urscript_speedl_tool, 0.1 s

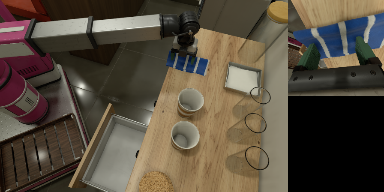R 180 637 532, 8 100 -3, 94 -9 -33, 80. Camera 1467, 0 89 46, 100 0 0

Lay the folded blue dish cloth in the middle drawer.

speedl(in_tool([-0.004, -0.128, -0.042, -0.87, 0.01, 0.00]), a=5)
rq_move(38)
